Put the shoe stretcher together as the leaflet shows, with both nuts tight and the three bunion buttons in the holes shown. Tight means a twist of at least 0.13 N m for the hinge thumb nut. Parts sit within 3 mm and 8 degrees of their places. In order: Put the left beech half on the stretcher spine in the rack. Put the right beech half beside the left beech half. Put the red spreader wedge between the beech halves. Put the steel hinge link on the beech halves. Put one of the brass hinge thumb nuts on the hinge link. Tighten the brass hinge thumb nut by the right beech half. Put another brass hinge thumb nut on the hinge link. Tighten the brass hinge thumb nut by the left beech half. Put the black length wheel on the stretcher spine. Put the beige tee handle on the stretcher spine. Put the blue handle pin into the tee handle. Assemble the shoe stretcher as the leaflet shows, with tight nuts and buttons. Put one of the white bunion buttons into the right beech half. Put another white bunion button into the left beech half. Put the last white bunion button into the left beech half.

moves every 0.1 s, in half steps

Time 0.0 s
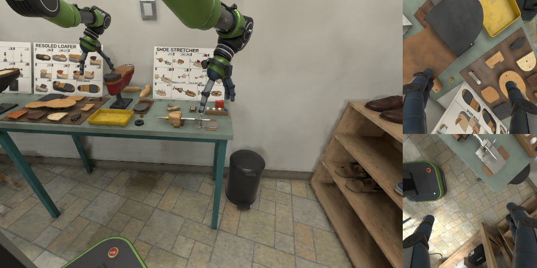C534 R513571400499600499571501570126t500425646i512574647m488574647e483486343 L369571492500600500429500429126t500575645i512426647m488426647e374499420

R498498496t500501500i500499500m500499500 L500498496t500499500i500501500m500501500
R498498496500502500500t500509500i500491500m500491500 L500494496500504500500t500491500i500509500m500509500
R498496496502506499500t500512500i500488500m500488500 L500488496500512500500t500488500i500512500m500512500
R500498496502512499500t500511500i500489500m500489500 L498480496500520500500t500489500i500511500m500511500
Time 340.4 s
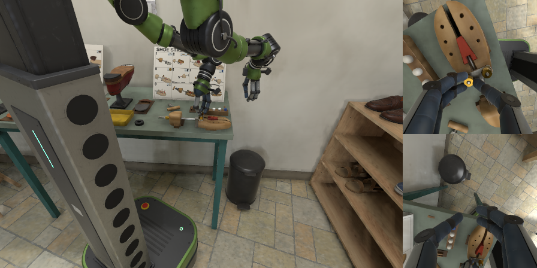C534 R556589459501600501529500404023t500479646i512519646m488519646e502516380 L501603445499600500442499418008t500514645i512488647m488488647e440503436

L496500500500544500500
L497498499500552500500
L497498499500554500500
L497498499500554500500
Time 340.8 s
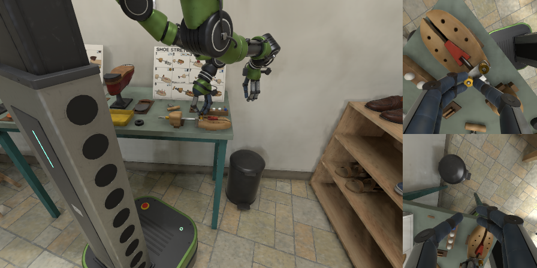C534 R556589459501600501529500404023t500479646i512519646m488519646e502516380 L501603445499600500420499440008t500514645i512488646m488489647e445500436

L496498500500554500500
L496498500502554499500t500494498m500506498
L496498500502556499500t500493497i500505498
L496498500500556500500t500495498i500504499
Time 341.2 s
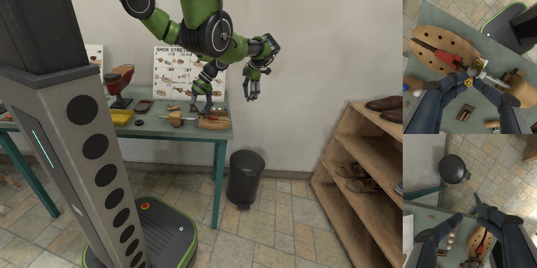C534 R556589459501600501529500404023t500479646i512519646m488519646e502516380 L501603445500600500404500471007t500513645i512489646m488489647e448499434

L496498502500554500500
L498498501500554500500
L497498499500554500500
L496498500500554500500
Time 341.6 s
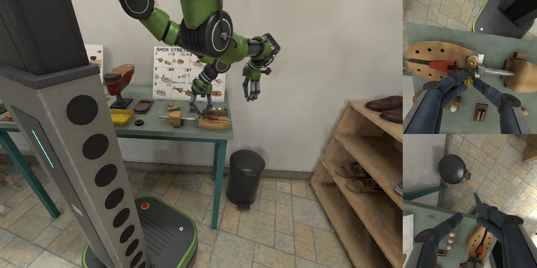C534 R556589459501600501529500404023t500479646i512519646m488519646e502516380 L501603445500600499400500505008t500514645i512489646m488489647e448499432

L496498500502554499500
L496500500502554499500
L497500499502554499500
L498500501500554500500
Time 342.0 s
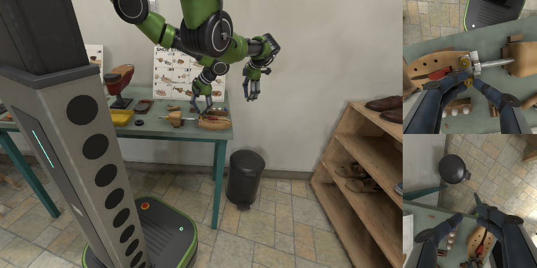C534 R556589459501600501529500404023t500479646i512519646m488519646e502516380 L501603445500600500407500538008t500514645i512489646m488489647e444502428

L496498502500544500500
L496498500500526500500t500494498i500504498
hold
L497500499
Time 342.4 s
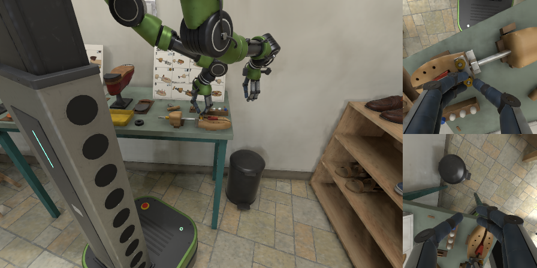C534 R556589459501600501529500404023t500479646i512519646m488519646e502516380 L501603446500600500414500552007t500513645i512489646m488489647e442504427

Lt500493497i500505498m500507497
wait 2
Lt500497499i500502499m500504499
Lt500501500i500501500m500501500
Lt500502500i500498500m500499500
Lt500503500i500497500m500497500
Lt500504500i500496500m500496500
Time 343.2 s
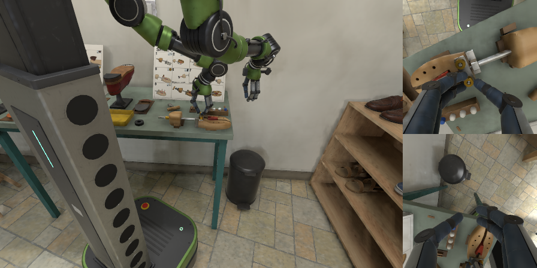C534 R556589459501600501529500404023t500479646i512519646m488519646e502516380 L501603446500600500414500551012t500516645i512487646m488487647e442504427

Li500496500m500496500
Lt500501500m500497500
Li500498500m500497500
L497498499500488500500t500500501i500498500
L497498499500464500500
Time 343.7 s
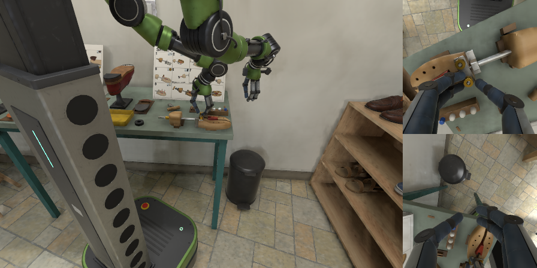C534 R556589459501600501529500404023t500479646i512519646m488519646e502516380 L501603446500600500413500550018t500518645i512484646m488483647e442504427

L497498499500444500500t500501501
L497496499500432500500t500501500
L497496499500430500500
L497498497500430500500
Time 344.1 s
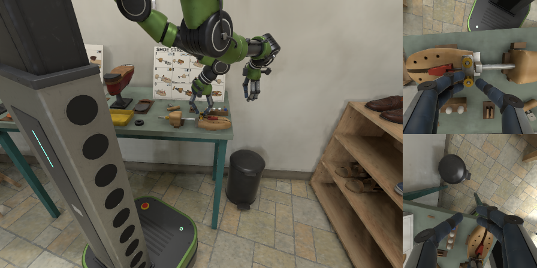C534 R556589459501600501529500404023t500479646i512519646m488519646e502516380 L501603445500600500401500514019t500519646i512483646m488482647e447500430

L497498497500430500500
L495498498500430500500
L497496499500430500500
L496498500500430500500
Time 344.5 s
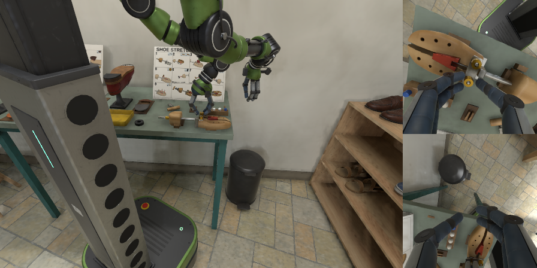C534 R556589459501600501529500404023t500479646i512519646m488519646e502516380 L501603445500600501404500471020t500519645i512483646m488482647e448499434

L497498499499430498500
L496498500499430498500
L497498499499430498500
L497498497498430501500
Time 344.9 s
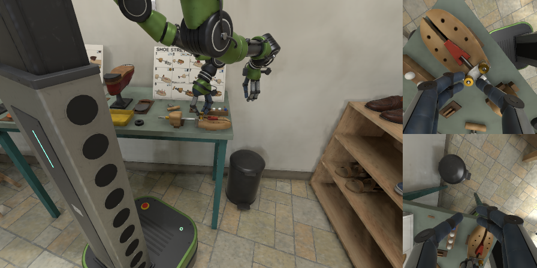C534 R556589459501600501529500404023t500479646i512519646m488519646e502516380 L501603445500600500426500433020t500519645i512483646m488482647e443502436

L498498496498444501500
L497498499499466498500
hold
hold
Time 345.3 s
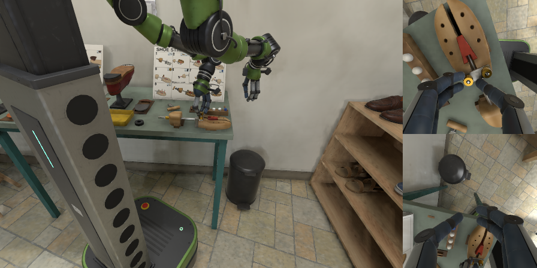C534 R556589459501600501529500404023t500479646i512519646m488519646e502516380 L501603445500600500446500416020t500519645i512483646m488482647e439504436

hold
L499498498t500496500i500503501m500505500
Lt500495500i500504501m500506500
Lt500495500i500504500
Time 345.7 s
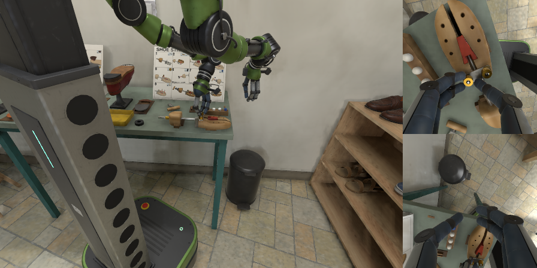C534 R556589459501600501529500404023t500479646i512519646m488519646e502516380 L501603445500600500446500416013t500516645i512485647m488486647e439504436

Lt500495500i500506500m500506500
Lt500495500i500506500m500501500
Lt500499500i500503500m500501499
Lt500497498i500502498m500504498
Lt500494497i500504497m500507497
hold
Li500505498
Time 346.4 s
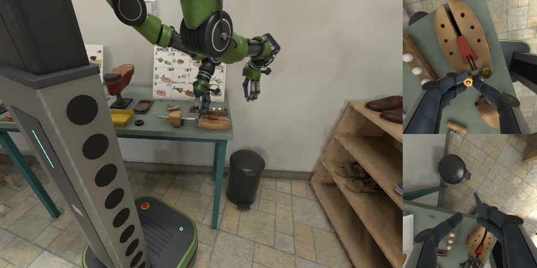C534 R556589459501600501529500404023t500479646i512519646m488519646e502516380 L501603445500600500445500416008t500513645i512487646m488488647e439504436

L497498499500504500500
L497498499500520500500
L496498500500538500500
L496498500500550500500
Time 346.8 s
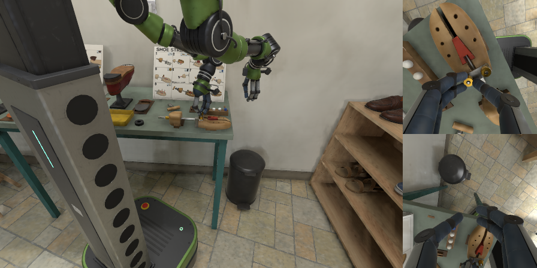C534 R556589459501600501529500404023t500479646i512519646m488519646e502516380 L501603445500600500434500425008t500513645i512487646m488488647e441503436

L496498502500554500500
L498498501501554502500
L497498499500554500500
L497498499500554500500
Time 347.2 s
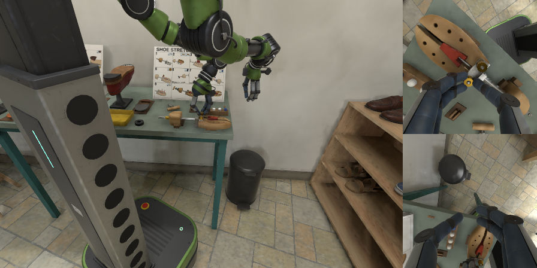C534 R556589459501600501529500404023t500479646i512519646m488519646e502516380 L501603445500600500413500451008t500513645i512488646m488488646e446499435

L497498499500554500500t500493497i500505498
L497498499500554500500t500492497i500506498
L497498499502554499500m500506498
L497498499502554499500
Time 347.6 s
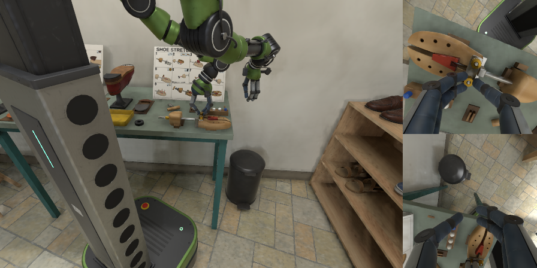C534 R556589459501600501529500404023t500479646i512519646m488519646e502516380 L501603445500600500401500483008t500513645i512488646m488489646e449498433

L497498499502556499500i500506498
L497498499500556500500
L497498499500554500500
L497498499500554500500
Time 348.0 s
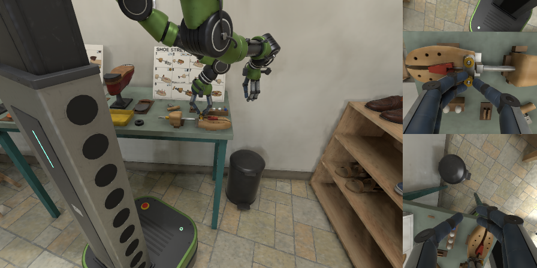C534 R556589459501600501529500404023t500479646i512519646m488519646e502516380 L501603445500600500401500517008t500513645i512488646m488489646e447500430

L497500499502554499500
L497500499502554499500
L497498499502552499500
L497498499500536500500
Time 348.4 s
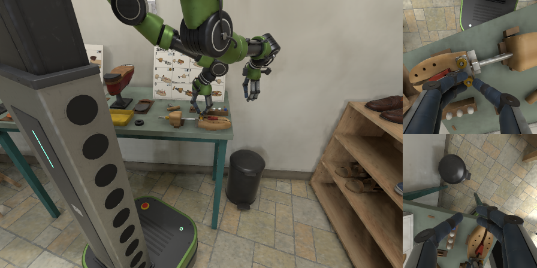C534 R556589459501600501529500404023t500479646i512519646m488519646e502516380 L501603446500600500412500548007t500513645i512488646m488489646e443503427

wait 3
Lt500494498i500505499m500504499
Lt500498499i500502499m500502499
Lt500501500i500499500m500499500
Lt500502500i500498500m500498500
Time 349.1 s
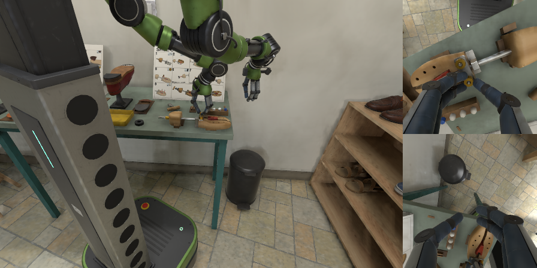C534 R556589459501600501529500404023t500479646i512519646m488519646e502516380 L501603446500600500414500552011t500515645i512487647m488487647e442504427

Lt500503500i500496500m500496500
Lt500504500i500496500m500496500
hold
Li500498500m500497500
L496498500500496500500
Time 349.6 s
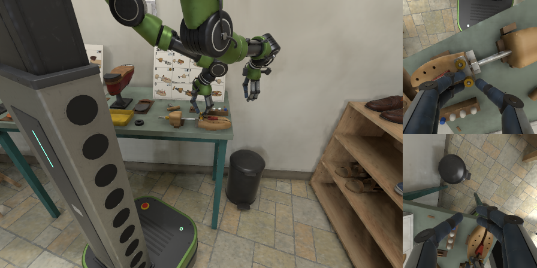C534 R556589459501600501529500404023t500479646i512519646m488519646e502516380 L501603446500600500414500552018t500518645i512483647m488483647e442504427

L496500500500476500500i500499500
L497500499500452500500
L497498499500436500500
L497496499500432500500
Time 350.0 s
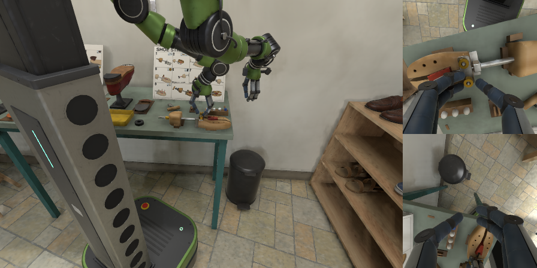C534 R556589459501600501529500404023t500479646i512519646m488519646e502516380 L501603445500600500405500530019t500519645i512483646m488482647e446501429

L496498500500430500500
L497496499500430500500
L495498498500430500500
L497496497500430500500
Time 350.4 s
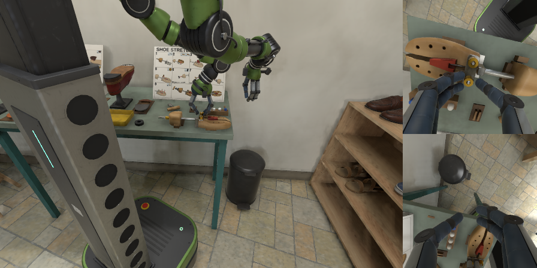C534 R556589459501600501529500404023t500479646i512519646m488519646e502516380 L501603445500600500401500487019t500519645i512483646m488482647e449498432

L495498498500430500500
L497496499499430498500
L497498499499430498500
L497498499499430498500
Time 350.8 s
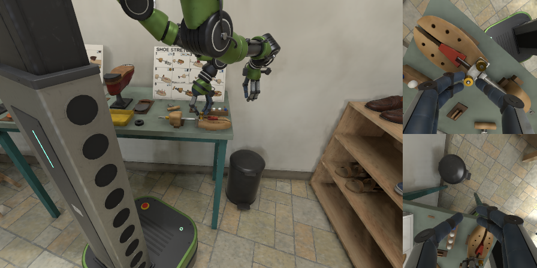C534 R556589459501600501529500404023t500479646i512519646m488519646e502516380 L501603445500600500416500446019t500519645i512483646m488482647e446500435

L497498499500430500500
L497498499500434500500
L497498499497454499500
hold
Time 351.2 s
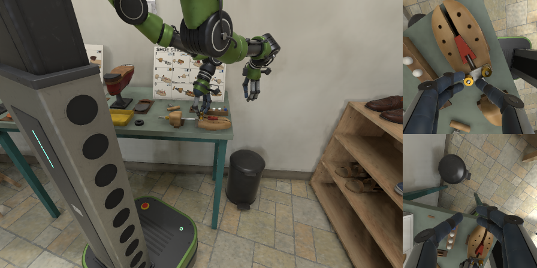C534 R556589459501600501529500404023t500479646i512519646m488519646e502516380 L501603445499600500443500418019t500519645i512483646m488482647e440504436

L497498499499494498500
hold
hold
Lt500496500i500504500m500504500
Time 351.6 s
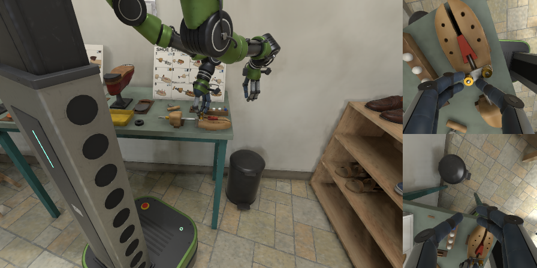C534 R556589459501600501529500404023t500479646i512519646m488519646e502516380 L501603445500600500446500416019t500519645i512483646m488482647e439504436

Lt500495500i500505500m500505500
Lt500495500m500505500
Lt500495500i500505500m500505500
Lt500499500i500500499m500505500
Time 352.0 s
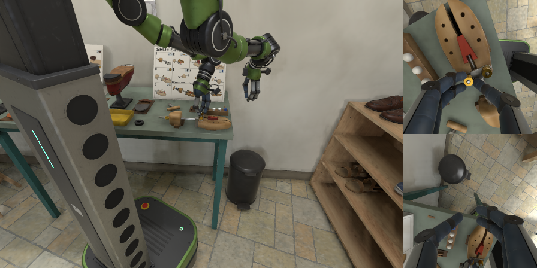C534 R556589459501600501529500404023t500479646i512519646m488519646e502516380 L501603445500600500445500416010t500514646i512486647m488488647e439504436

Li500499500m500505500
Lt500498499i500502499m500501499
Lt500494498i500506499m500502499
L497498499500504500500t500492497i500508498m500504498
L497498499500520500500i500507498
